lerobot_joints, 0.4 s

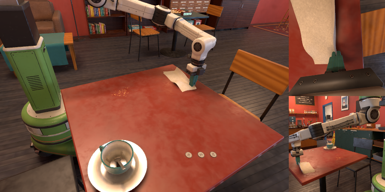R joints 13 76 97 55 -83 -76 16, 755 -428 759, 0 0 -100, 100 8 0, 2. Torso joints 359. Camera 197 -1071 1249, 31 75 -59, 93 -36 3
{"j1.pos": 13.5, "j2.pos": 76.3, "j3.pos": 97.4, "j4.pos": 54.6, "j5.pos": -82.6, "j6.pos": -76.2, "j7.pos": 15.7, "grip.pos": 2, "t1.pos": 358.8}

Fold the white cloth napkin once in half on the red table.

{"j1.pos": 11.4, "j2.pos": 81.7, "j3.pos": 98.8, "j4.pos": 68.8, "j5.pos": -82.6, "j6.pos": -78.7, "j7.pos": 0.7, "grip.pos": 0, "t1.pos": 360.0}
